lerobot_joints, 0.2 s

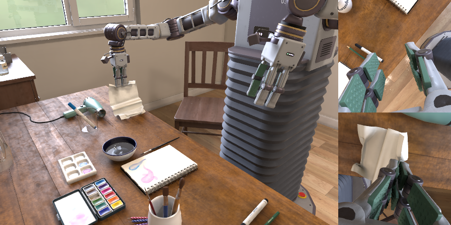R joints 24 66 -22 99 -111 97 -156, 523 -487 142, 0 0 -100, -13 -99 0, 2. L joints 87 71 -79 130 -92 82 -156, 472 221 289, 21 -15 -97, -57 -82 0, 45. Torso joints 355. Camera 1019 552 535, -54 -72 -44, -80 61 -2
{"right_j1.pos": 23.8, "right_j2.pos": 66.1, "right_j3.pos": -22.0, "right_j4.pos": 98.8, "right_j5.pos": -111.2, "right_j6.pos": 96.6, "right_j7.pos": -155.7, "right_grip.pos": 2, "left_j1.pos": 86.8, "left_j2.pos": 71.1, "left_j3.pos": -79.4, "left_j4.pos": 129.5, "left_j5.pos": -92.0, "left_j6.pos": 82.5, "left_j7.pos": -156.2, "left_grip.pos": 40, "t1.pos": 354.6}

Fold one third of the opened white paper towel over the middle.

{"right_j1.pos": 29.3, "right_j2.pos": 65.9, "right_j3.pos": -22.7, "right_j4.pos": 100.6, "right_j5.pos": -109.3, "right_j6.pos": 102.0, "right_j7.pos": -153.3, "right_grip.pos": 3, "left_j1.pos": 86.8, "left_j2.pos": 71.1, "left_j3.pos": -79.5, "left_j4.pos": 129.6, "left_j5.pos": -92.0, "left_j6.pos": 82.4, "left_j7.pos": -156.3, "left_grip.pos": 40, "t1.pos": 355.1}
